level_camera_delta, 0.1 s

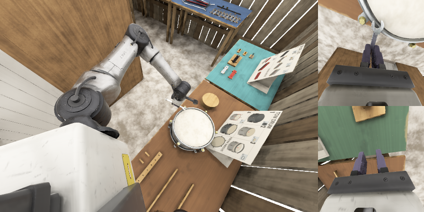R -253 735 -272, -17 93 -32, -73 9 68, 27. L 125 666 338, 0 100 0, -51 0 -86, 9. Base. Head 70 64. Camera 868, 0 90 44, 100 0 0

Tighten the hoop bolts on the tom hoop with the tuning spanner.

R500500500 L506505509500507499491 B500500500
